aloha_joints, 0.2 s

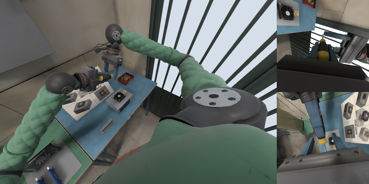R joints 56 55 -44 131 101 -95 -35, 557 -182 416, -11 40 -91, 96 28 1, 60. L joints 46 23 -51 135 53 -68 103, 548 -152 425, 25 -85 -47, 12 -45 88, 29. Torso joints 876. Base. Head -38 50. Camera 124 -51 770, 50 -40 -77, -62 -79 0
[0.803, 0.404, -0.898, 2.354, 0.920, -1.180, 1.800, 0.26, 0.980, 0.956, -0.772, 2.286, 1.758, -1.651, -0.612, 0.54, 0.876, 0.000, 0.000, 0.000, -0.664, 0.872]

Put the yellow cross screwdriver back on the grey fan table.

[0.803, 0.404, -0.898, 2.354, 0.920, -1.179, 1.800, 0.00, 0.977, 0.955, -0.775, 2.288, 1.753, -1.648, -0.611, 0.54, 0.876, 0.000, 0.000, 0.000, -0.664, 0.872]
